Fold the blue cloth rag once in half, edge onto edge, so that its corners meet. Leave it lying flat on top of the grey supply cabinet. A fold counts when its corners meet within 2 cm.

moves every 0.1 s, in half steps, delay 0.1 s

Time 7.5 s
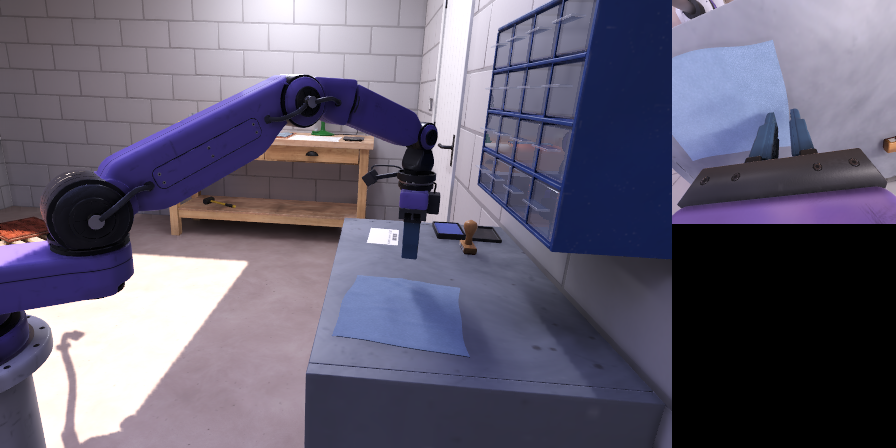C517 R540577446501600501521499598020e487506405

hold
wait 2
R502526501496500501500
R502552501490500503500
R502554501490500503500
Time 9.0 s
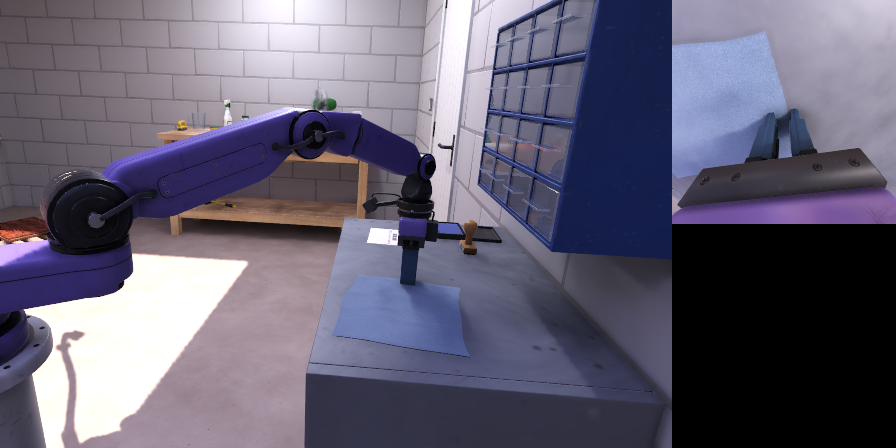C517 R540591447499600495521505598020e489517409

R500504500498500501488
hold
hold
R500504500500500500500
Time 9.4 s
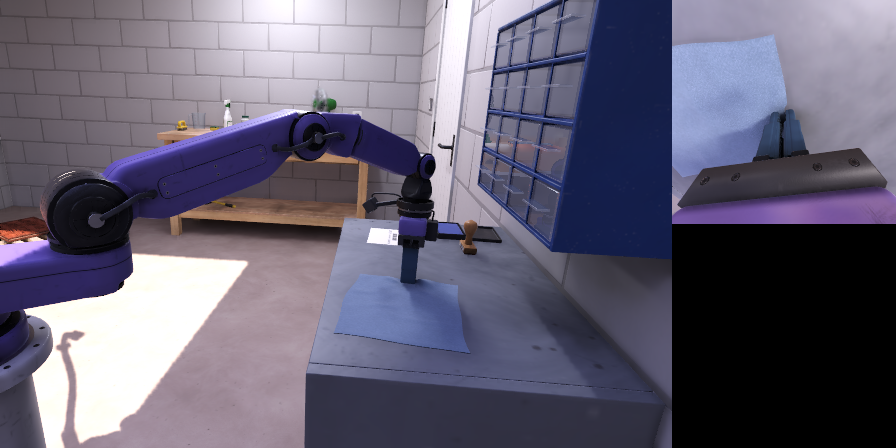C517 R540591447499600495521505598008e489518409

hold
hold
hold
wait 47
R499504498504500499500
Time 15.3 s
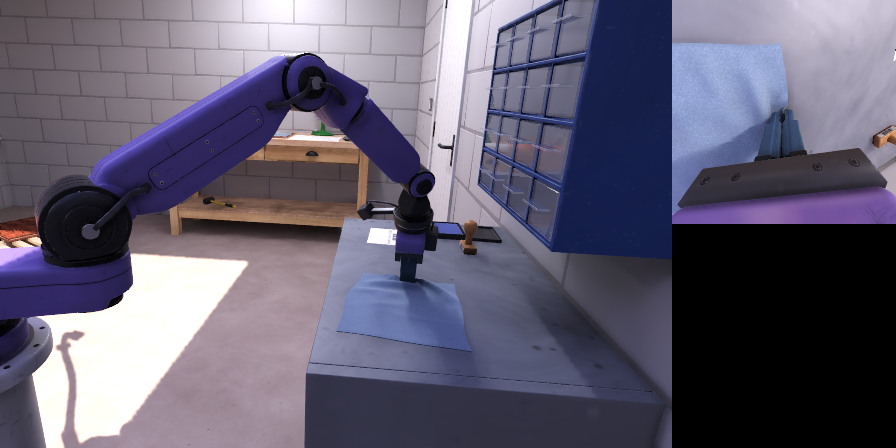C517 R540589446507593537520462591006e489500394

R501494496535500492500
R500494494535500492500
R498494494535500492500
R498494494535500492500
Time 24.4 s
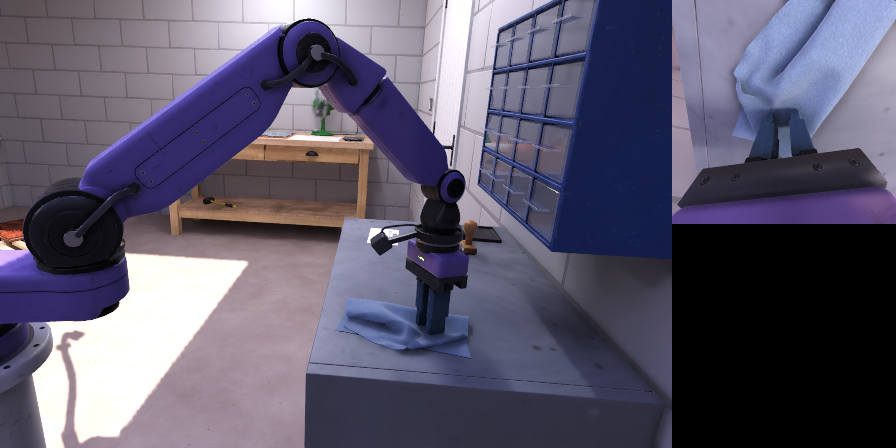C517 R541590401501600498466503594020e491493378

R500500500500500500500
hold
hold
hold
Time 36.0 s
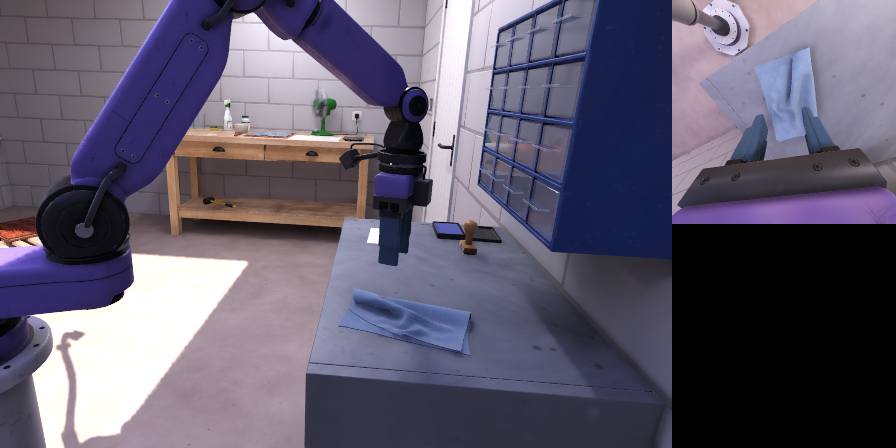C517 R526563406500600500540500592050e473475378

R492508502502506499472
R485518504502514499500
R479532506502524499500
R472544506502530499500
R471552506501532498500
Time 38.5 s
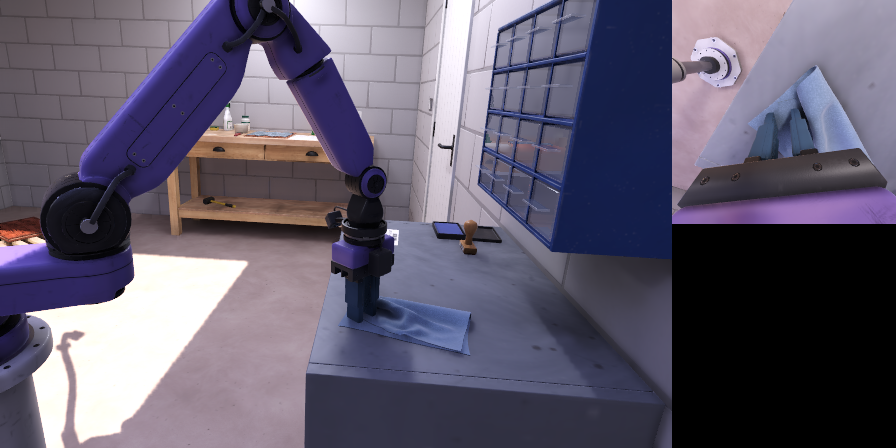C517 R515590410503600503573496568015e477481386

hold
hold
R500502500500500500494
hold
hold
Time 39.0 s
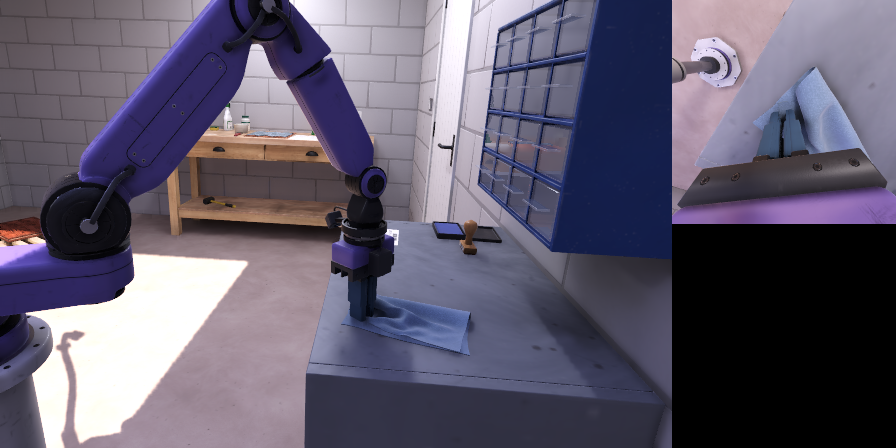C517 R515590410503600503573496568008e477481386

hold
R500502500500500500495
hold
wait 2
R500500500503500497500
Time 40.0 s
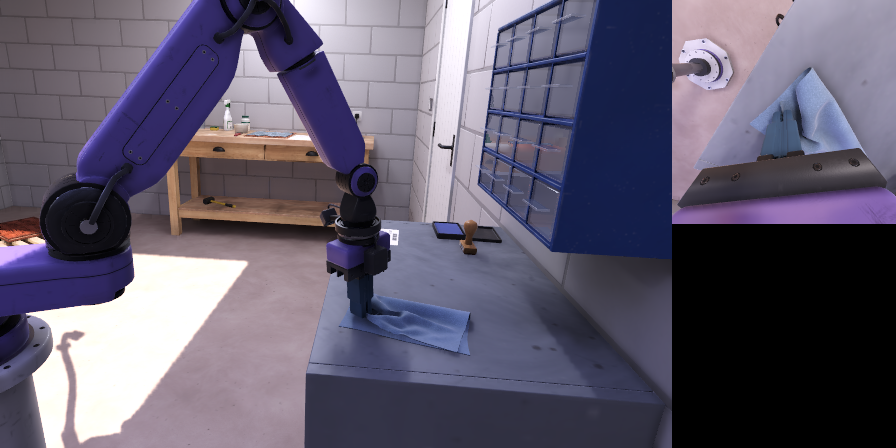C517 R515589409509599508573488567002e475479384

R500500500500500500500
hold
hold
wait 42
R499492496503490497500
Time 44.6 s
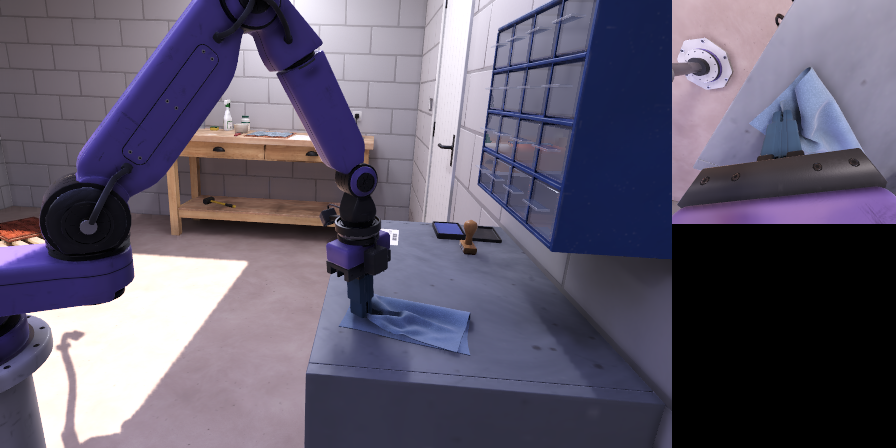C517 R515589409509599508573488568002e475478384

R497484490507480494500
R494482485507474494500
R491484482507470494500
R492488477507468496500
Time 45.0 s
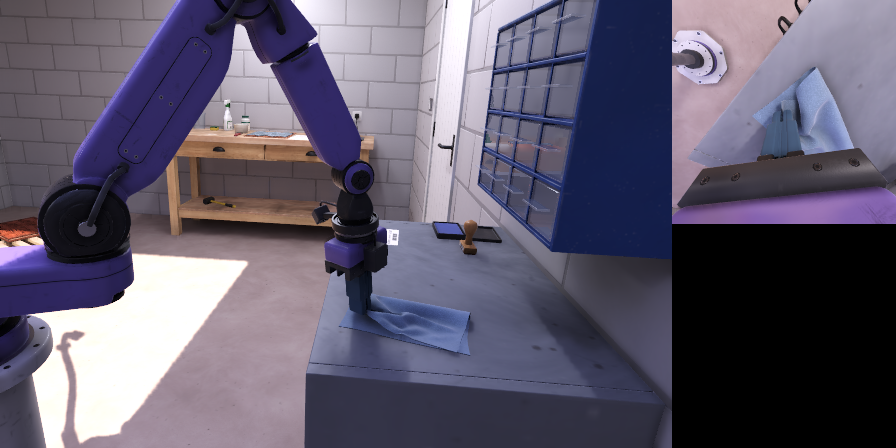C517 R514587408511599512565484574002e473476380

R491496475507470496500e500494456
R492506477507472496500
R494510479506476498500
R496512485504482499500
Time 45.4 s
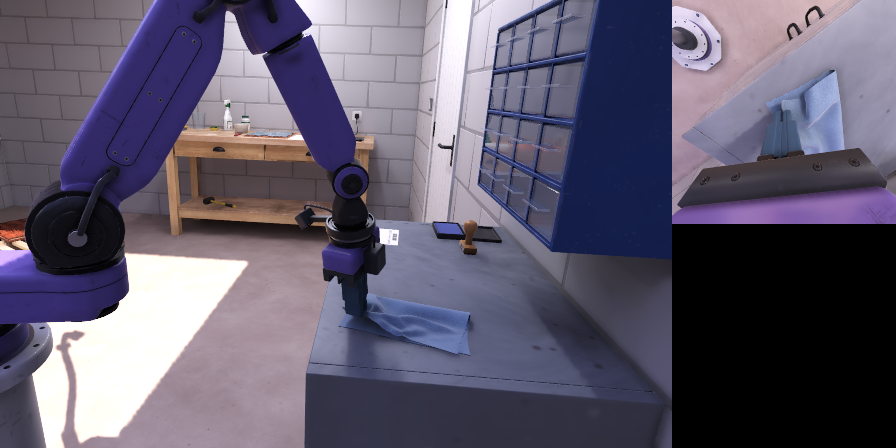C517 R512585402511597521543477587002e472474371

R497510490504486499500
R501506496502492499500
hold
hold
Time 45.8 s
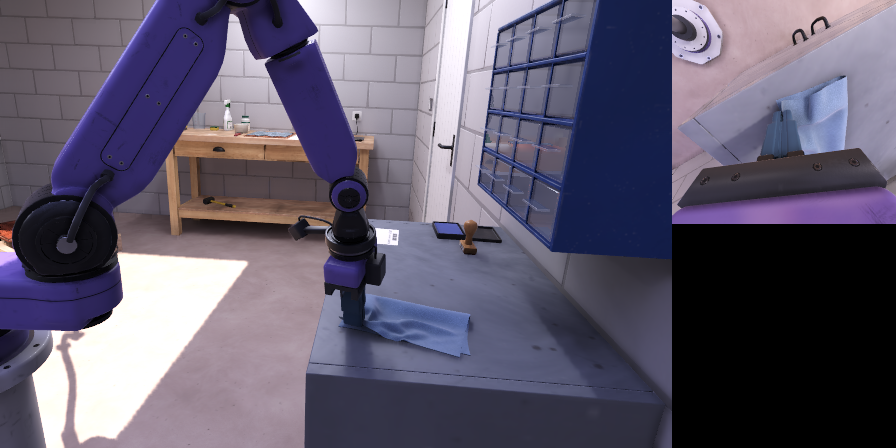C517 R511587400509597524534474590002e474475368

hold
hold
R499504496500496500500
R500508492
R500508494500498500500
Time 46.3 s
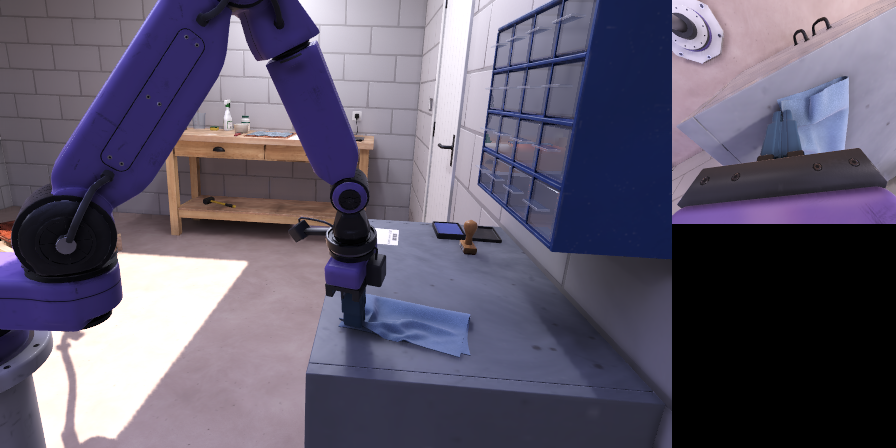C517 R512588399509597524532474591002e475476368

R501506498500498500512
R501504498
hold
R500500500
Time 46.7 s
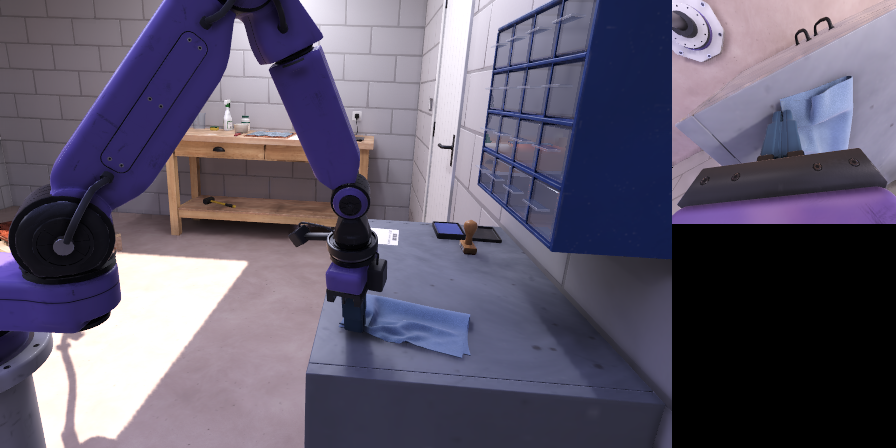C517 R512589399508597524531474591009e476477368

R500498500
R499490498
R500480494496500501500
R507468490492500502500
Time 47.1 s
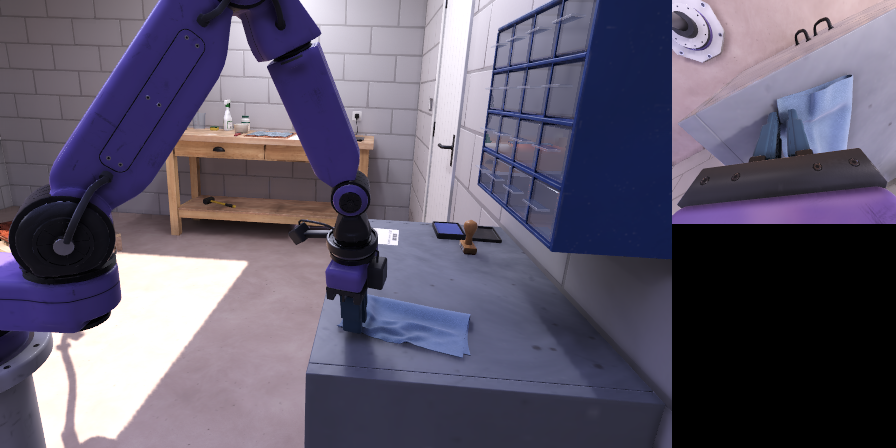C517 R512587398508597524532475591014e475476367

R519462486488500503500
R543466484485500506500
R568472483483500507500
R580484482481500505500
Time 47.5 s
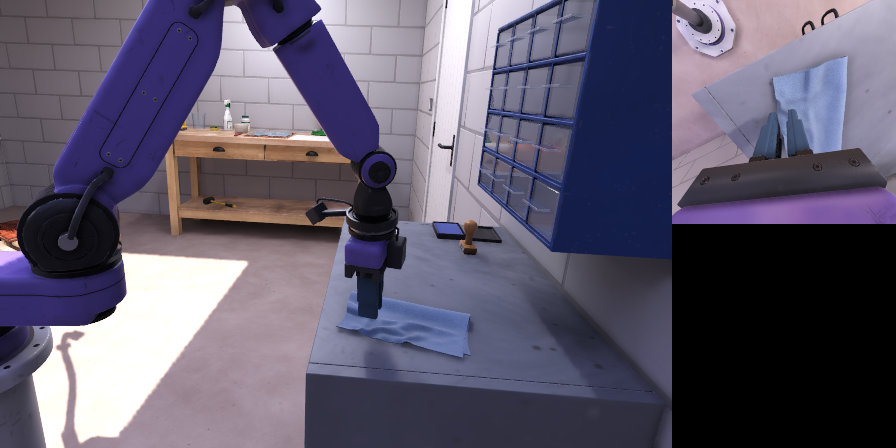C517 R519580395505599515532485593014e473474367

R582496481483500505500
R577506485485500504500
R567510488487500504500
R548512493
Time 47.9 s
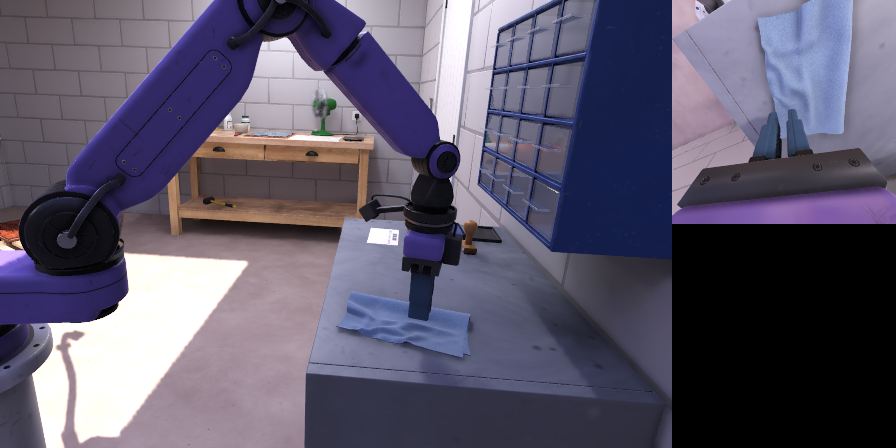C517 R536579391500600502533498595014e484482370

R528512496
R512506499
hold
hold
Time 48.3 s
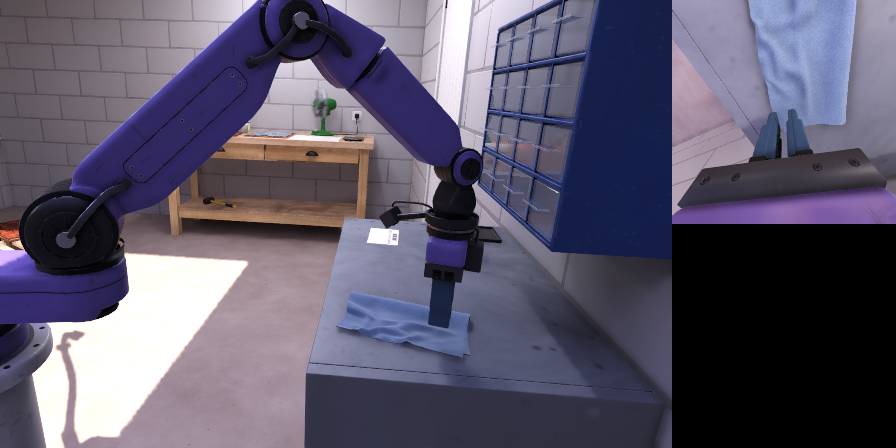C517 R542581390500600500533500595014e489487371

hold
hold
R503516503
R505532505
R505534503
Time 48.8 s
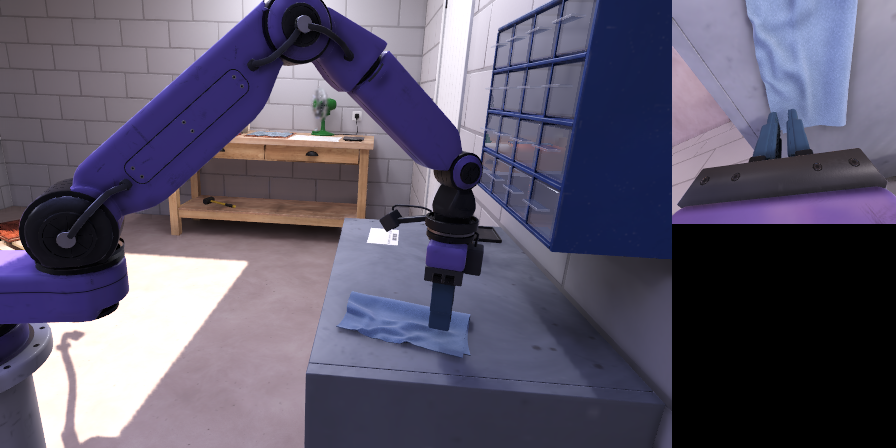C517 R542583391500600500533500595014e489487371

R504530501
R502522499
R500514500
R500510500
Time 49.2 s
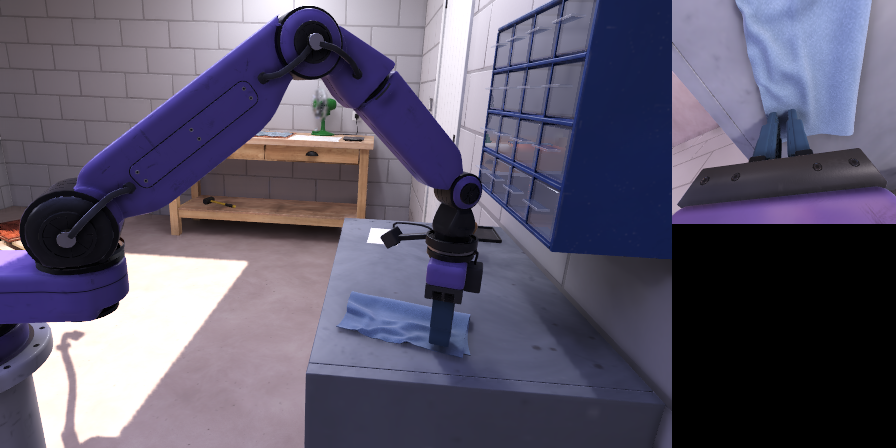C517 R543589391500600500533500595014e492491372

hold
R505502503
R510500506
R512500507
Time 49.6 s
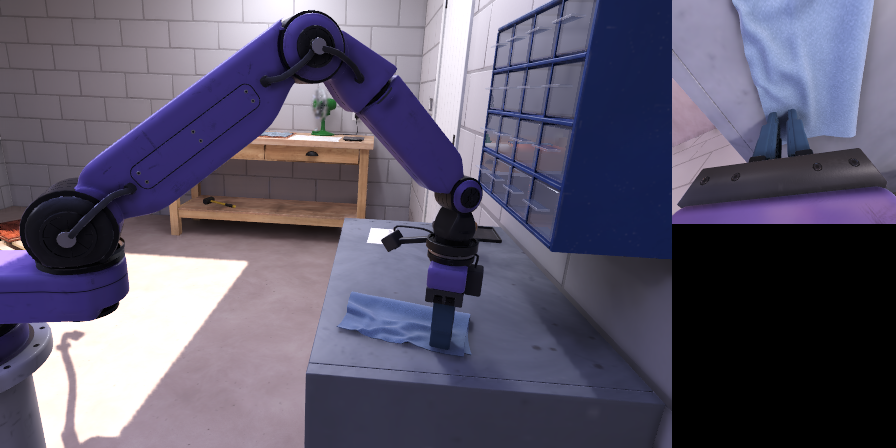C517 R544590391500600500533500595014e493492373

R512500507
hold
hold
R500492500
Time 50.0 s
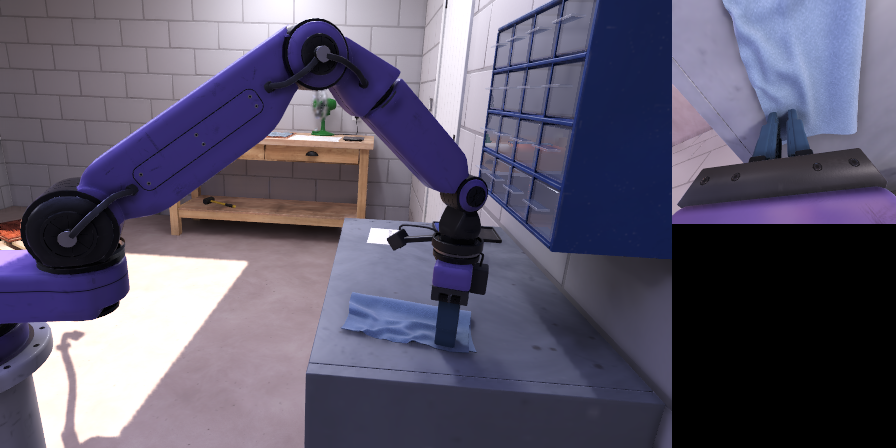C517 R545590393500600500533500595014e494494373

R496480501
R488464508
R480448516500502500536
R466434526500504500500
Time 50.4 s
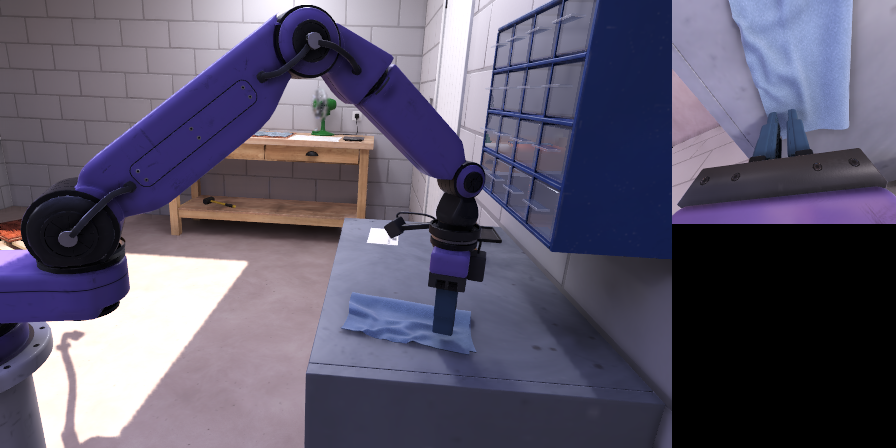C517 R544584394500600500533500594014e492491373

R453428534500506500500
R447432540498508501500
R450440537499508502500
R462456529501506502500
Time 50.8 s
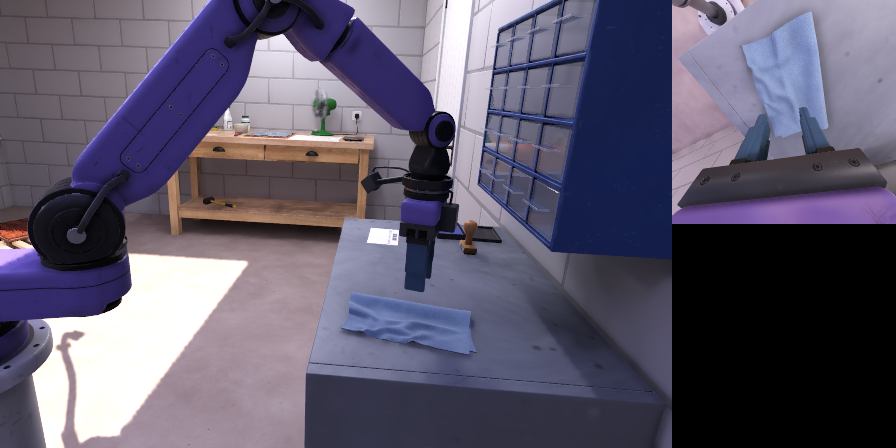C517 R533569401501600500538500593050e481481375

R476472519
R488486510
hold
hold
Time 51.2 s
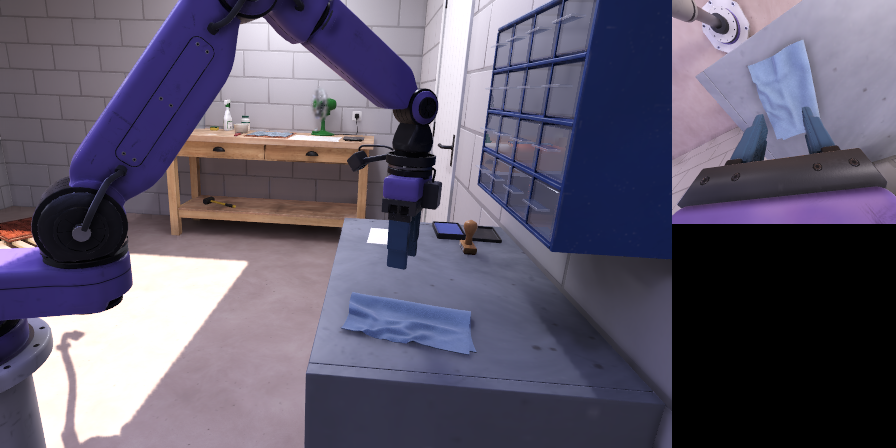C517 R529563405500600500540500592050e475477376

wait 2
R507504488500498500460
R517512470500496500460
R533528447498494501460
R545544429496492501467
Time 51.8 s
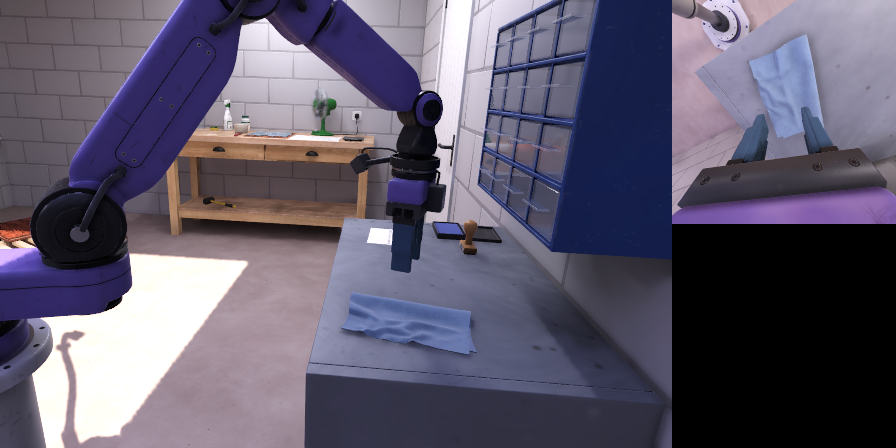C517 R531565402500600500538500592033e477477375

R547558424496490501500
R543566430496492501500
R529566448
R514562469500498500500
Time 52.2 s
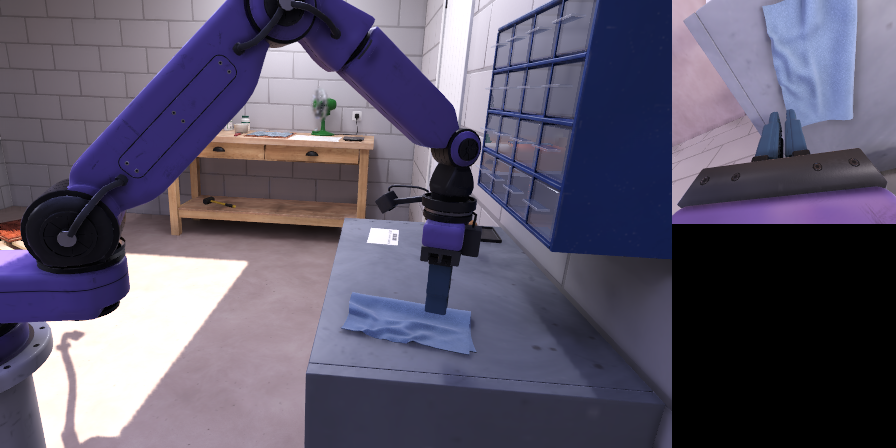C517 R540577386499600497532503595010e487484369

R506550484
R502538493
R502524499
R501514504
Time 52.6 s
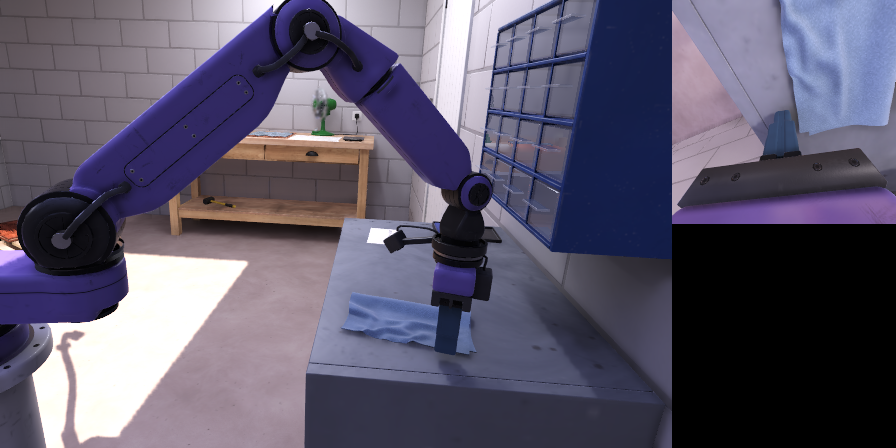C517 R542588382499600497531503595000e492490368

R502508508
R503504512
R502500516
R503500518
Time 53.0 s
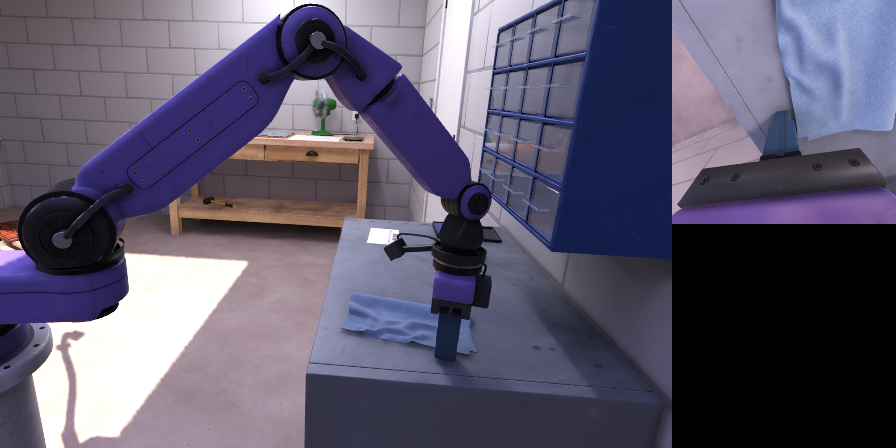C517 R543591383499600497531503595000e494491369

R505500517
R504500515
R503500510
R501498502
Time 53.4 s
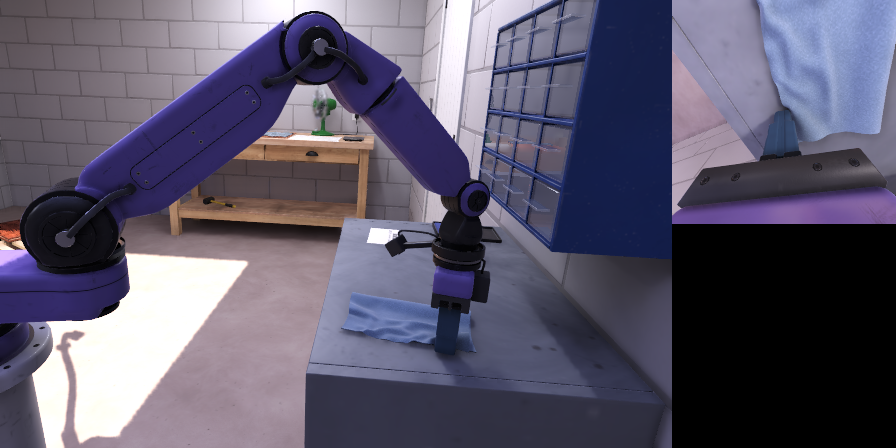C517 R544591387499600497531503595000e494492371

R499492496
R495484491
R490468494
R483450505502500499540
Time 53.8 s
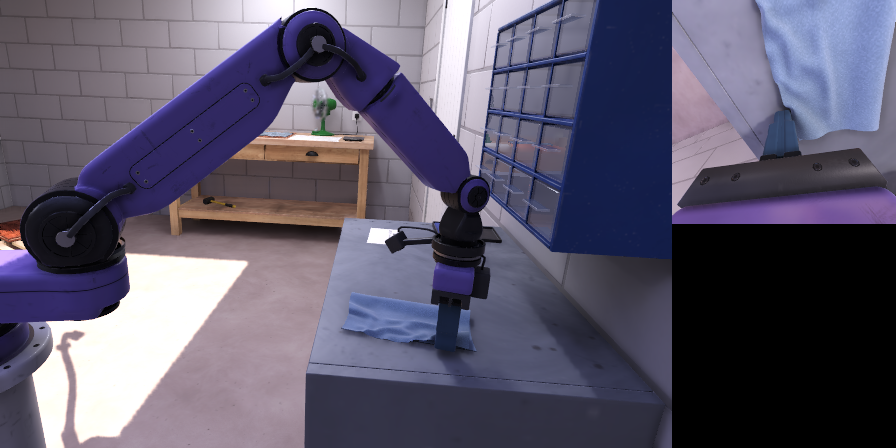C517 R544589386499600497531503595000e493491371

R470434527503504497540
R460426549504508499540
R453428561504508499540e447460513
R453436561502508499529
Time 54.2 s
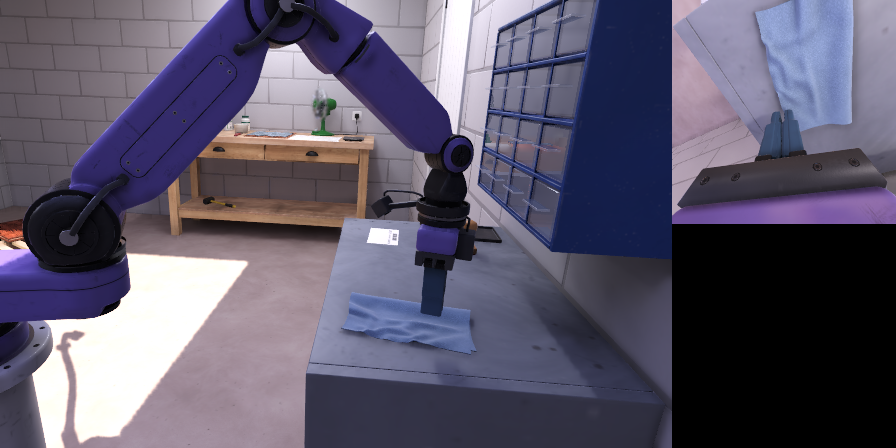C517 R537575392500600500534500594021e484482372

R466452549
R478470533
R490486515
hold
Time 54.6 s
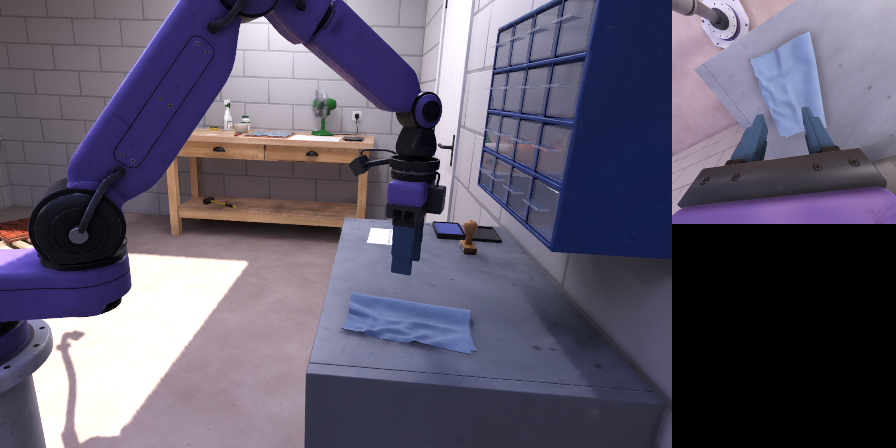C517 R529564403501600500537500593050e476477375

hold
hold
R500500500
hold
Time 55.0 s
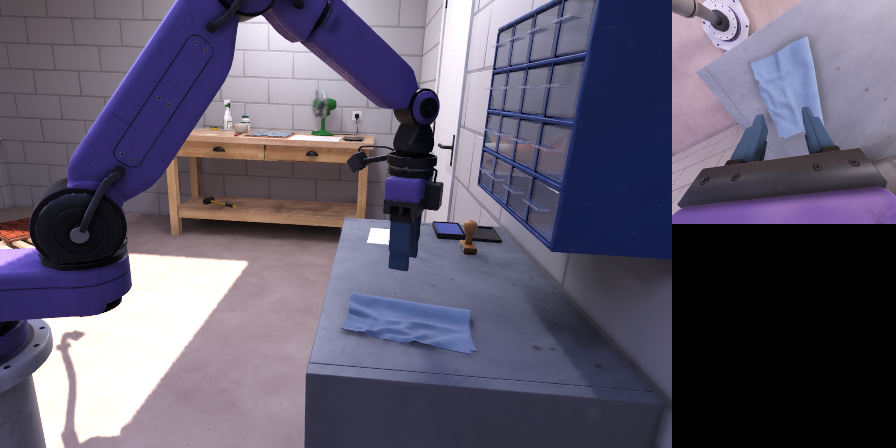C517 R529563403500600500537500593050e475476375

hold
hold
hold
hold
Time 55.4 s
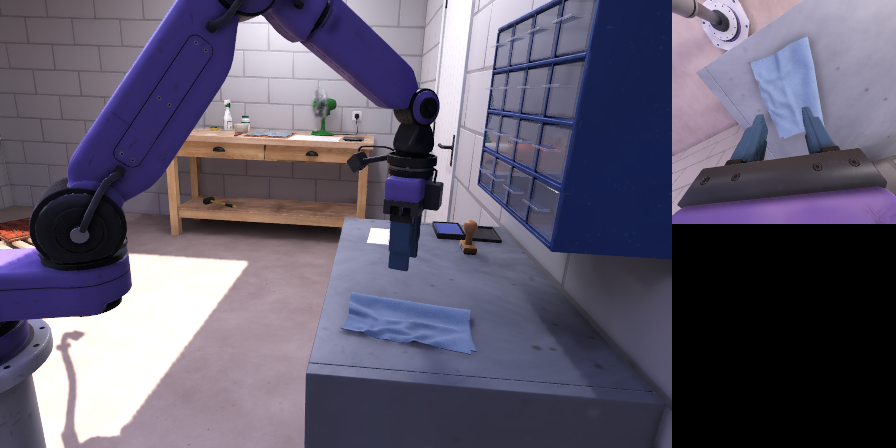C517 R529563403500600500537500593050e475476375

done
